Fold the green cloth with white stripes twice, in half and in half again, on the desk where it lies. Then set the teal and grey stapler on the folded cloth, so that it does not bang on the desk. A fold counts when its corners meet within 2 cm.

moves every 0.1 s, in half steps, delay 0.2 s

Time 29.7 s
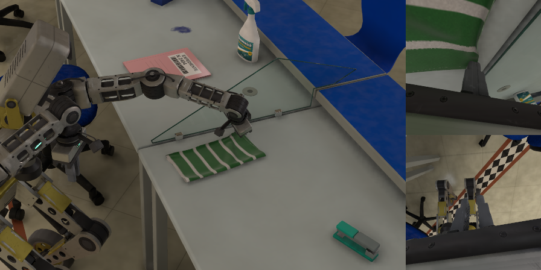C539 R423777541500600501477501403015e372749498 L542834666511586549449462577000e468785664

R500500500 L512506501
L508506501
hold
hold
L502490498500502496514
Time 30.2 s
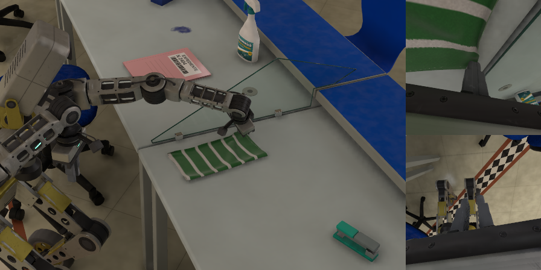C539 R423777541500600501477501403015e372749498 L544834667510586549449462577000e469787660

L500474494498504494500
L497456482490508497500
L492448467482512501500e493462518
L489452459478516505500e493464514
L486460461477516509500
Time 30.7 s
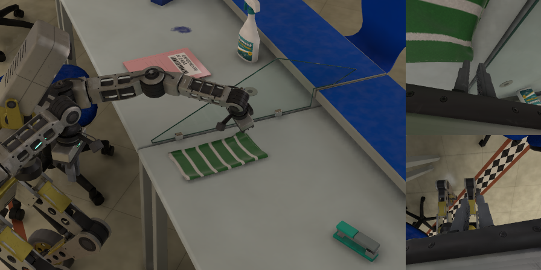C539 R423777541500600501477501403015e372749498 L543827663515589543453469582014e468781665

L486466461477516509500
L486470465478514507500
L490472471482512507500
L492478475486510505500
L495488484490506503500
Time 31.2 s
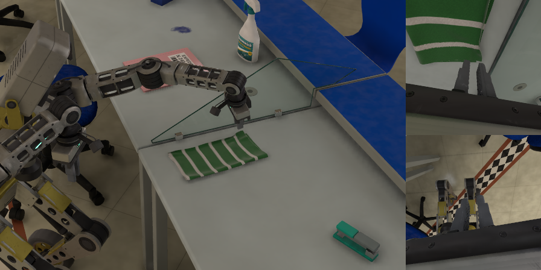C539 R423777541500600501477501403015e372749498 L540817653513597522466483593014e466776667

hold
L500500500500500500500
hold
hold
L489498491500510502526
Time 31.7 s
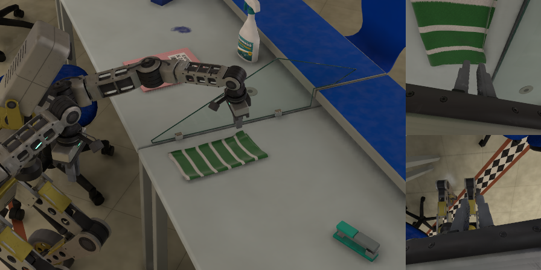C539 R423777541500600501477501403015e372749498 L539816651512598518469487594014e466775667

L473494482500522504500
L461492476500530506500
L456490473501534508500
L454490469501536508500
L452490469499536508500e490486523
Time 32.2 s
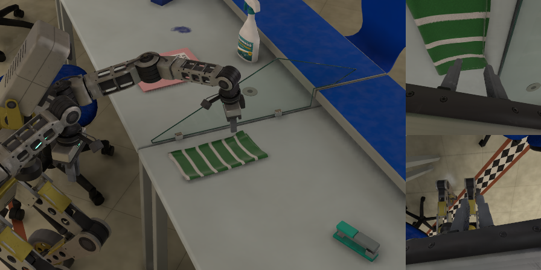C539 R423777541500600501477501403015e372749498 L532814646512598516489486598040e464774674

L452490469499536508500
L452490469499536508500
L454490469499536508500
L454492469499536508500
L454494471499536508500
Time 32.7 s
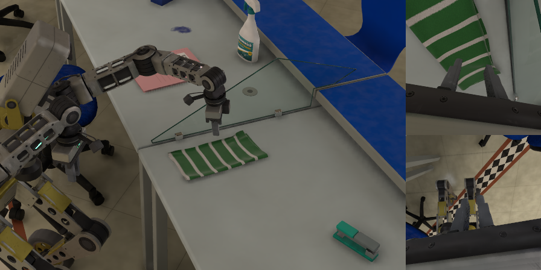C539 R423777541500600501477501403015e372749498 L519811638510599512524486596040e462772680

L456496471500536506500
L456498471498538506500
L458500471498538506500
L458502473500536506500
L458504471500536506500e498498504
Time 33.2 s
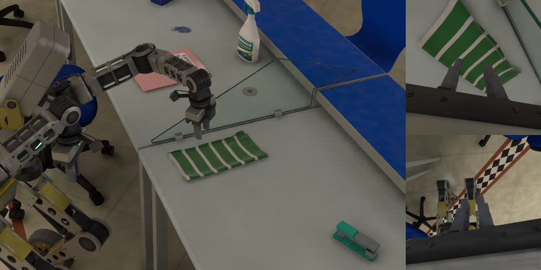C539 R423777541500600501477501403015e372749498 L507810630509599508556489582040e461772683

L458502471498536506500e496492504
L460502473498536504500e498496504
L461502476498536504500
L463502476498532504500
L469502480500528504500
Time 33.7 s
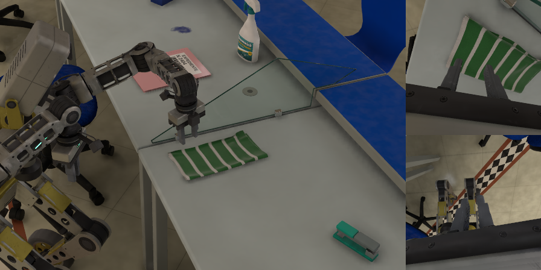C539 R423777541500600501477501403015e372749498 L496811623507600504580492559040e460772684

L475502482500524502500
L485502489
hold
hold
hold
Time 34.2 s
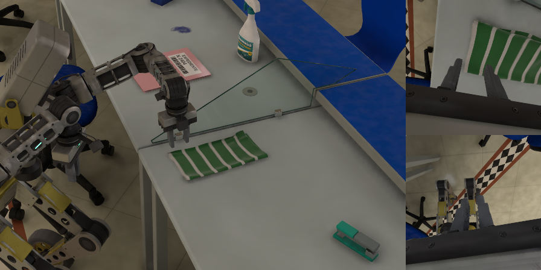C539 R423777541500600501477501403015e372749498 L490811619506600503589494545040e461772683

L500528506
L499558510
L499576514
L499578512
L499572510e499524514
L499560508e499518510
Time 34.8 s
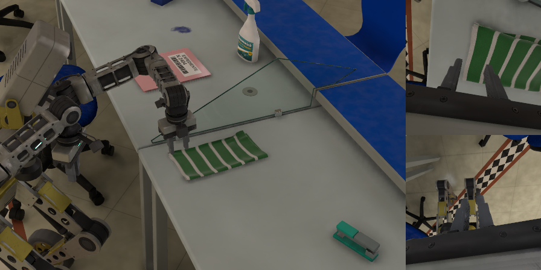C539 R423777541500600501477501403015e372749498 L490824621506600503589494545040e461779687

L502544504e500512506
L502534502e502514502
L502518500e500508504
L500508500
hold
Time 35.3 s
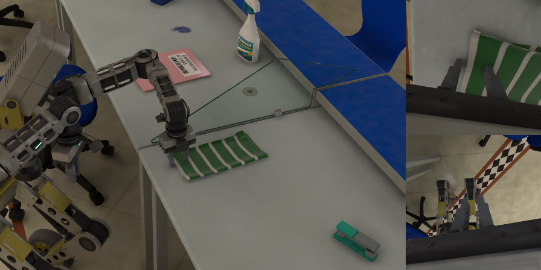C539 R423777541500600501477501403015e372749498 L490836623506600503589494545040e461782689

hold
L500508500500500500495
hold
L502508502502500500495
hold
L504506502500500498495
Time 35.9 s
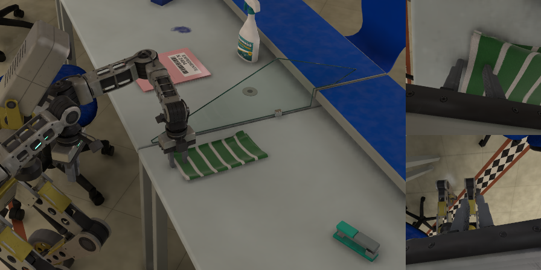C539 R423777541500600501477501403015e372749498 L490836622505600502589495545032e461782688

hold
L504506502502500498495
hold
L502506502500500500495
hold
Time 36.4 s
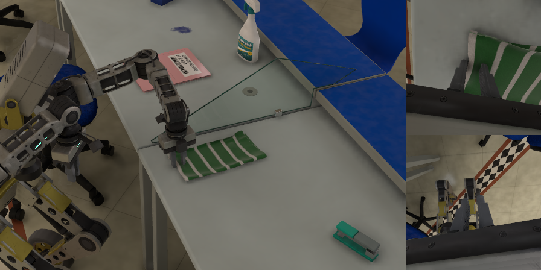C539 R423777541500600501477501403015e372749498 L490836623505600503589494545023e461782688

L502506502500500500495
hold
L500506500502500500496
hold
L498506500500500502497
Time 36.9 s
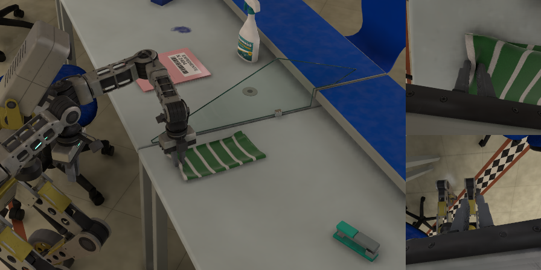C539 R423777541500600501477501403015e372749498 L490836623506600502589494545009e461782688

hold
L500508502500500502497
hold
hold
hold
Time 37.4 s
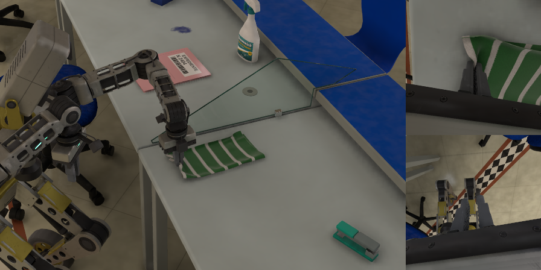C539 R423777541500600501477501403015e372749498 L490836623506600502589494544003e461782688

L504492502502498500500
L512464507502498498504
L523434512502500496500
L537414516506500496500
L553412523508500495500
L564418528510500493500e500462474
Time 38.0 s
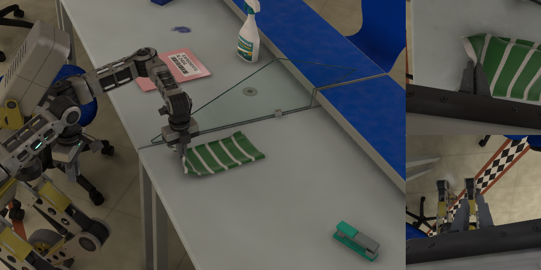C539 R423777541500600501477501403015e372749498 L495824625507600505589491545003e461778687

L576430535513498491500e502464468
L586446540513498489500e506474464
L590466540513500489500e508486464
L586486540513500489500e510494465
L564498530511498491500e508498472
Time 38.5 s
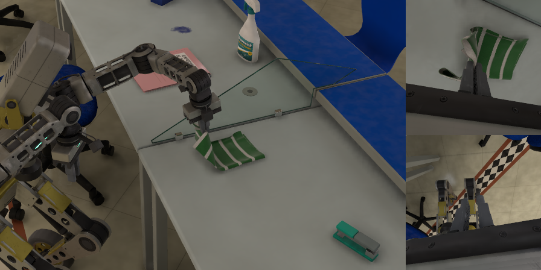C539 R423777541500600501477501403015e372749499 L516807634514598515588480544003e462771679

L531502516
L508502503502500496500
hold
hold
hold
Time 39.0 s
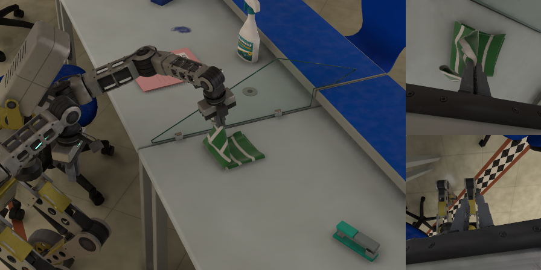C539 R423777541500600501477501403015e372749499 L524807638519596520586474543003e463770675

hold
hold
hold
hold
hold
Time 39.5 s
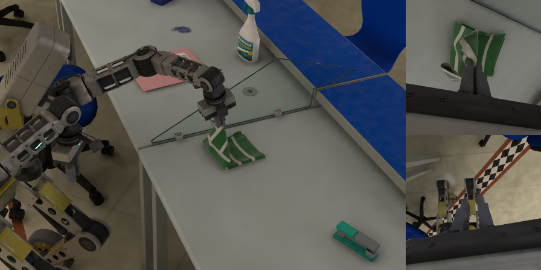C539 R423777541500600501477501403015e372749499 L524807638519596520586474544003e463770675

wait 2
L519512509504500498500
L539524521508500495500
L550540527510502493500
L552548527511502491500
L549556525508500493500
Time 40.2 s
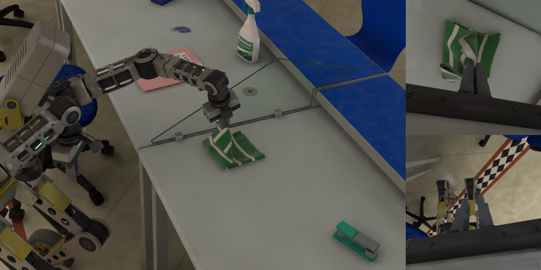C539 R423777541500600501477501403015e372749499 L531812642521595524586470542003e464773673

L539560521506500494500
L529556514504500496500
L521550509504500496500
L516542507
L512536505
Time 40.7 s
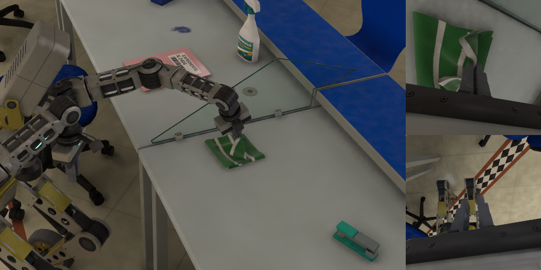C539 R423777541500600501477501403015e372749499 L541827647525592530584464540003e467780670

L506520500500500498500e500504500
Le500494500
hold
L500500500
L500500500500500500521
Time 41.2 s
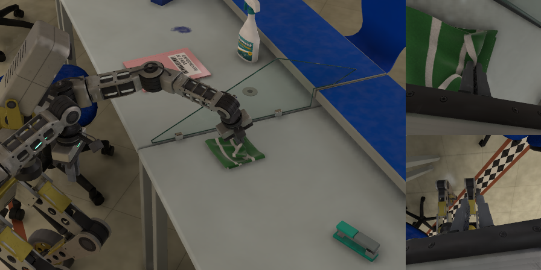C539 R423777541500600501477501403015e372749498 L542831647527592530584463540003e467782670

hold
hold
hold
L502500504
L517500521504500496500
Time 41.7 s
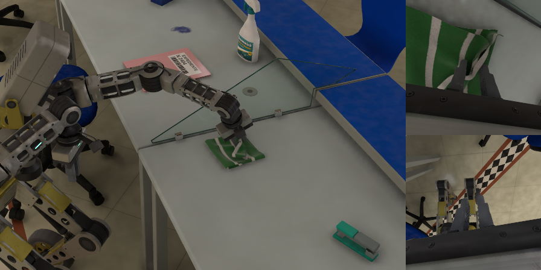C539 R423777541500600501477501403015e372749498 L542831647527592530584463540024e467782670

L532494538508500495500
L526468534508500495500
L509438517504500494500
L486420495496496496500
L465418480488492497500
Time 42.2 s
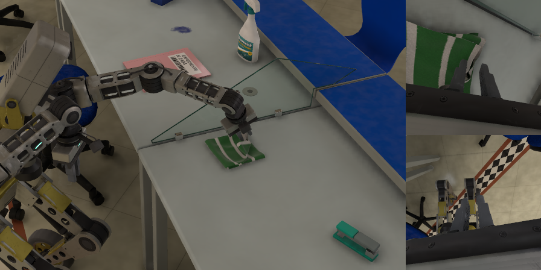C539 R423777541500600501477501403015e372749498 L547825653530589534582457538024e467780669

L450422467482488497500e480456529
L442430462478484497500
L437440458474480496500
L433450456474480498500
L433462454474480500500
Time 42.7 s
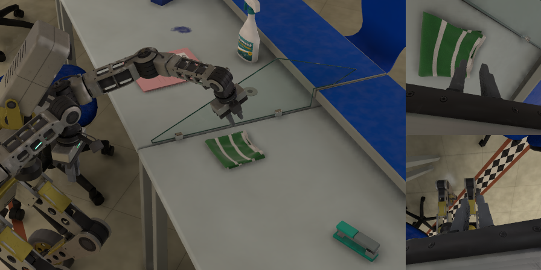C539 R423777541500600501477501403015e372749498 L534805645530593523575462555024e462770676

L433476454472480500500
L437490458474480502500
L442498462476482502500
L450502465480484503500e491500521
L458504471484486503500
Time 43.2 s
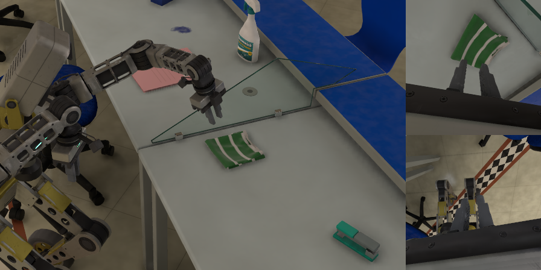C539 R423777541500600501477501403015e372749498 L517799634528596506563477574024e459769684

L475502482490492501500
hold
hold
hold
R500498500 L500498500
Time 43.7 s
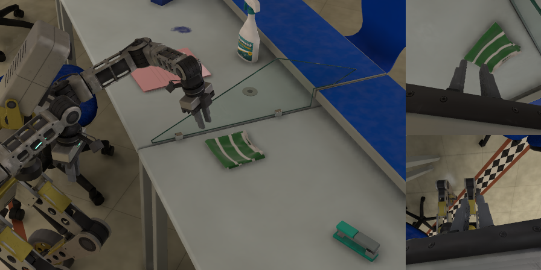C539 R423777541500600501477501403015e372749498 L511799630527596500559484579024e458769687

R500492500e500490502 L500492500e500490500
R500482500e500480500 L500482500e500480500
R500472500e500472500 L500472500e500472500
R500464500e502464500 L500464500e500464500
R500456500e502458502 L500454500e500458500
R500448500e502454504 L500448500e500454498
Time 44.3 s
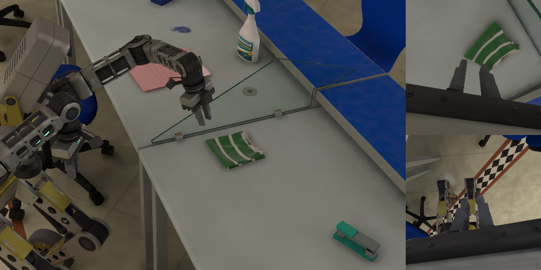C539 R423772541500600501477501403015e372743499 L511795630527596500559484579024e458764686

R500450500e502456504 L500450500e500456498
R500456502e500458502 L500456500e500458500
R500460500e500460500 L500460500e500460500
R500460500e500460500 L500460500e500458500
R500462500e500460500 L500460500e500460500
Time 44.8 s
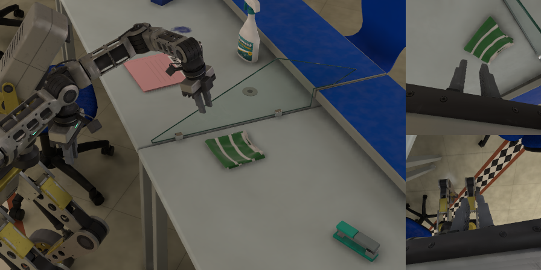C539 R423759541500600501477501403015e372732499 L511782630527596500559484579024e458752686

R500460500e500460500 L500460500e500460500
R500460500e500460500 L500460500e500460500
R500462500e500460500 L500462500e500460500
R500462500e500460500 L500462500e500462502
R500458500e500460500 L500460500e500460500
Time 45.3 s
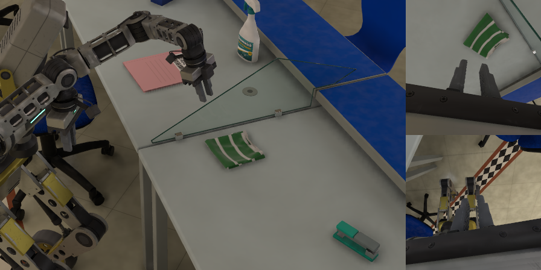C539 R423748541500600501477501403015e372721499 L511771630527596500559484579024e458741686

R500460500e500460500 L500460500e500460500
R500462500e500460500 L500462500e500460500
R500460500e500460500 L500460500e500460500
R500460500e500460500 L500460500e500460500
R500460500e502460500 L500460500e500460500
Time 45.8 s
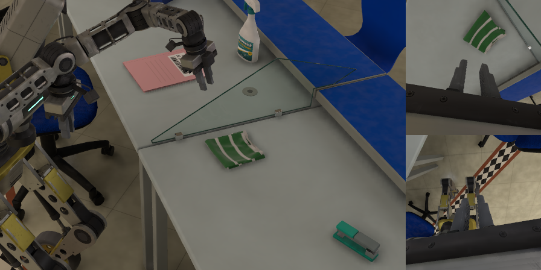C539 R423737541500600501477501403015e372710499 L511759630527596500559484579024e458730686

R500462500e500460500 L500460500e500460500
R500462500e500460500 L500462500e500460500
R500460500e500460500 L500460500e500460500
R500460500e500460500 L500460500e500460500
R500460500e500460500 L500460500e500460500
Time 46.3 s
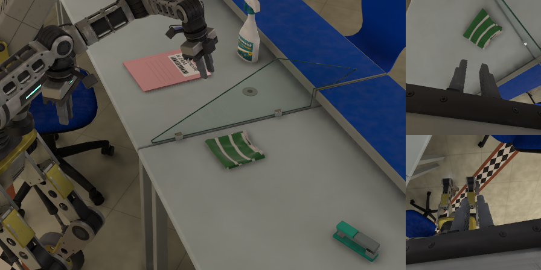C539 R423726541500600501477501403015e372699499 L511748630527596500559484579024e458719686

R500462500e500460500 L500462500e500460500
R500462500e500460498 L500462500e500462502
R500468500e500462496 L500468500e500462504
R500478500e500470496 L500478500e500470504
R500488500 L500488500
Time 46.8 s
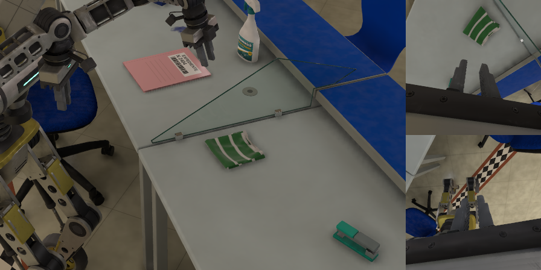C539 R423716541500600501477501403015e372689499 L511739630527596500559484579024e458709686

hold
hold
R500498500 L500498500
hold
hold
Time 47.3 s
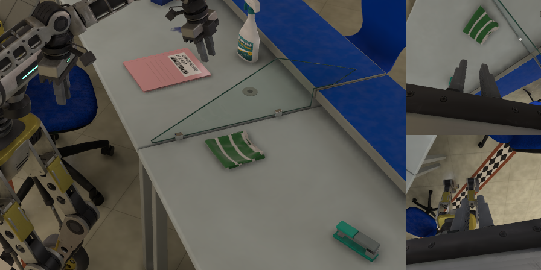C539 R423714541500600501477501403015e372687499 L511737630527596500559484579024e458707687

L496510530504502500540
L492520564508504503540
L488528591512506503540
L485532603514508503540
L485534607516508503529
L485534609516508503500e460524560
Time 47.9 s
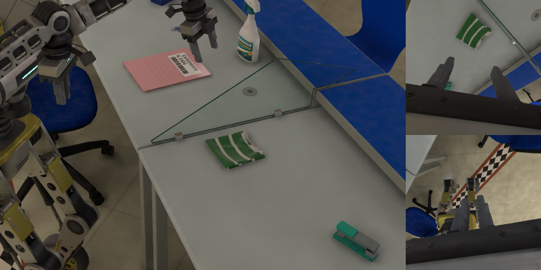C539 R423714541500600501477501403015e372687499 L509741644526596505562479576095e453712698

R500500500 L485534609516508503500
L483532607514506505500
L481534607514506507500
L479534607514508507500
L475534607512508507500
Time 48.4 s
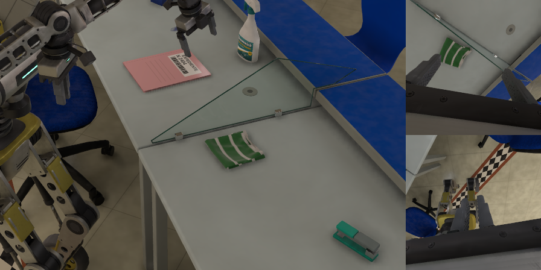C539 R423714541500600501477501403015e372687498 L505751673523596516567472568110e442721714

L471534606511508509500
L469534604509506511500
L467534604507506510500
L463534604507508512500
L459534602505508514500
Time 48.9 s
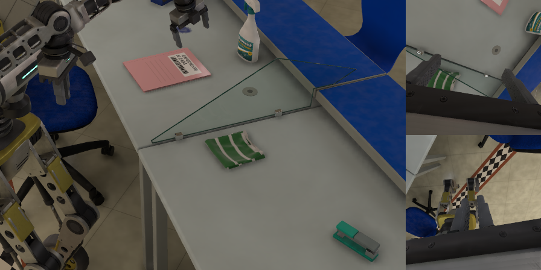C539 R423714541500600501477501403015e372687498 L498760702517596524575471560110e427731724

L458534600503506514500
L456532597503506514500e459532511
L454532597501508516500
L452534595499508518500
L450534597499506518500
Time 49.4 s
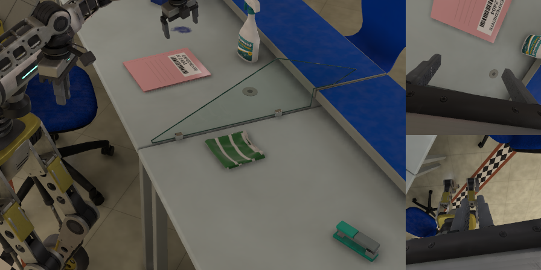C539 R423714541500600501477501403015e372687498 L487769729507596526582480554110e415740728

L450532595501506516500
L452530591501506516500
L457528583499506516500
L461526574499506514500e494502502
L470520560499504510500e500504500
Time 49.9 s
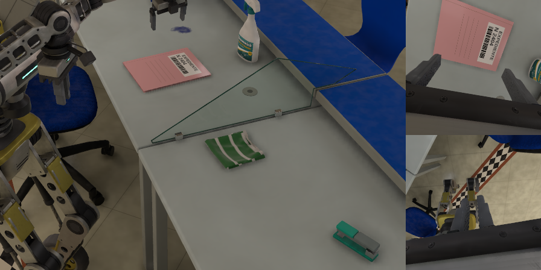C539 R423714541500600501477501403015e372687498 L474778754493597525587494549110e408741729

L482512533500502506500
L495502510
hold
hold
L500500500
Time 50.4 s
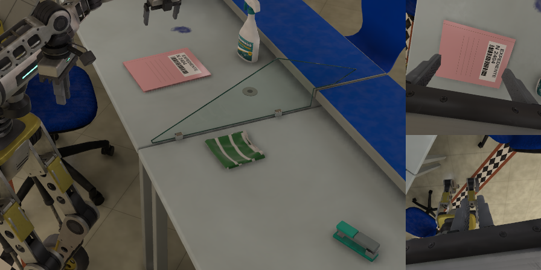C539 R423714541500600501477501403015e372687498 L468781765487596524589500546110e408742729

hold
R500496500 L500496500
R500482500e500480500 L500482500e500484500
R500464500e500462500 L500466500e500464500
R500454500e500454500 L500456500e500454500
R500456500e500456502 L500454500e500456500
R500460500e500458500 L502458500e500458500
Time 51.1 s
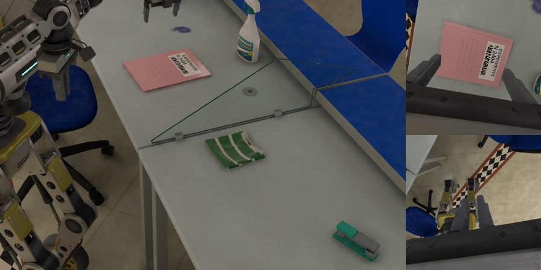C539 R423709541500600501477501403015e372680499 L468776765487596524589500546110e408736729

R500474500e500470498 L500474500e498468500
hold
hold
hold
hold
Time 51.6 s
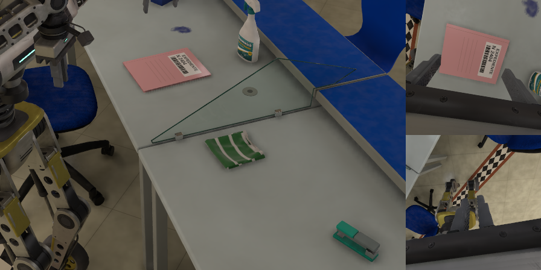C539 R423702541500600501477501403015e372674498 L468769765487596524589500547110e408729729

hold
L500498500
L498498504504498500500
L495498510510494501500
L493498514514488503500
L491496519518484503500
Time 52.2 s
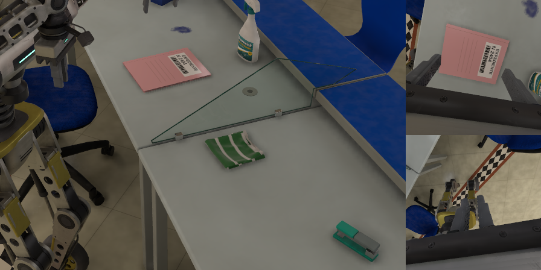C539 R423702541500600501477501403015e372674498 L468769765487596526588499547110e407729729

L486494525524482504500
L484492529530480502500e494484504
L484488531536476500500e494480504
L486484533540476499500e494484502
L488478535544476495500e496484502
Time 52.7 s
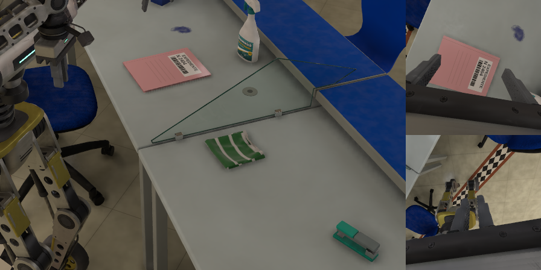C539 R423702541500600501477501403015e372675499 L464768772479588543579489560110e407726730

L490474537551478491500e494482502
L492468536555480487500e494482502
L496464534557484484500e496478502
R500500500e500498500 L502460530559488480500e500474500
Re500502502 L511458523562494476500e502474500
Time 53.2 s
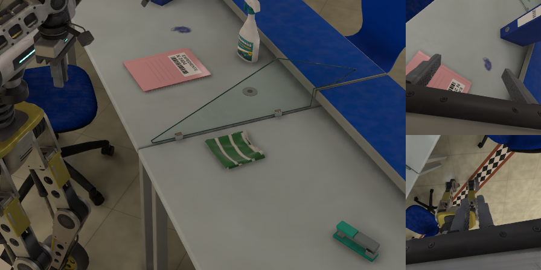C539 R423702541500600501477501403015e372674498 L462760781473563573563454562110e405722730

L519456515560502470500e504472498
L528454508558510466500e502474498
L534458498554518463500e502476498
L541464489551528461500e508474497
L548472477545536461500e512470495
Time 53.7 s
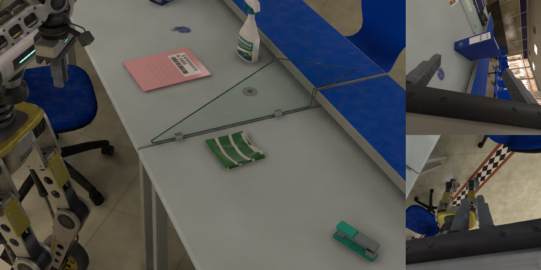C539 R423702541500600501477501403015e372674499 L466749786485520597544414525110e406715730

L552480467537544460500e512474495
L557488460526550462500e512476495
L559502454516558465500e514474493
L561516448506564470500e514476493
L562530446495568478500e517474491
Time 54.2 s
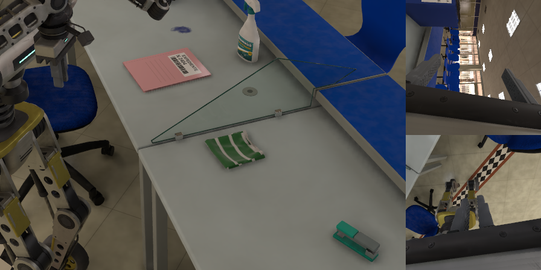C539 R423702541500600501477501403015e372674499 L480743778525485596510402482110e409708728

L559546448487570489500e517474491
L553562447478570503500e517472489
L541580449469566516500e515472489
L523596451464558528500e515474489
L501604458464548538500e519476487
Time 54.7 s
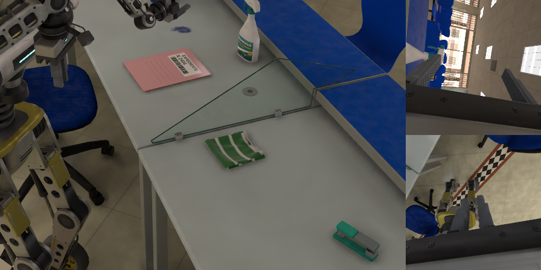C539 R423702541500600501477501403015e372674498 L496755763575489565490401495110e414701726

L478606469465538546500e517476487
L459604479469526552500e517478487
L445598488473516552500e517482487
L434586498477508551500e519484487
L428574505483502549500e517488489
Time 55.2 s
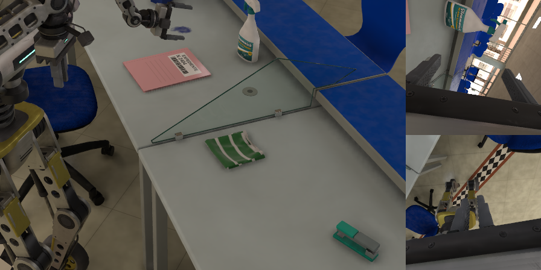C539 R423702541500600501477501403015e372674498 L491783754587538531532408523110e419696723

L425560511487498547500e517488489
L429548516491496542500e515490489
L437536518496494536500e515494491
L445528517498494528500e512496493
L457518513499494522500e508496495
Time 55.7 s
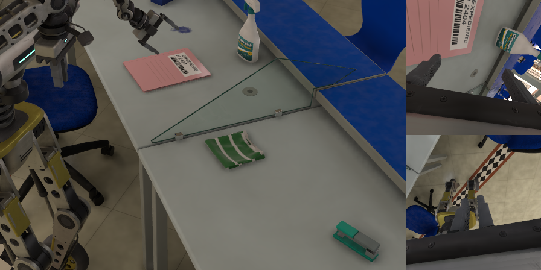C539 R423702541500600501477501403015e372674499 L472800757563574523566433534110e423693720

L469512510499496516500e506498496
L484506507501498508500
hold
hold
hold
